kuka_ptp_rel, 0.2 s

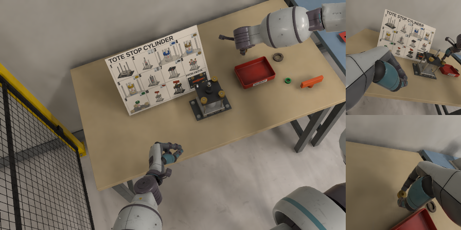R joints 116 31 -116 80 59 -79 119, 869 -240 50, 1 0 -100, 53 -85 0, 8, tips 21 38 153, 24 79 155, 9 54 82. L joints -9 98 1 120 1 6 137, 578 315 143, 3 -77 -64, -100 -3 0, 0, tips 21 -50 153, 26 -64 155, 9 -56 79. Torso joints 452. Base. Camera 121 445 1350, 44 -14 -89, -52 -85 -12

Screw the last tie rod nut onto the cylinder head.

R: PTP_REL {A1 2.30, A2 -0.39, A3 0.02, A4 1.85, A5 1.57, A6 -1.89, A7 0.49}
R: GRIP(0.0)
R: SET_middle({middle_x 0.0, middle_y 1.2, middle_z -1.6})
L: PTP_REL {A1 1.10, A2 0.09, A3 -0.88, A4 0.09, A5 0.02, A6 0.06, A7 0.10}
SET_torso({t1 -1.5})
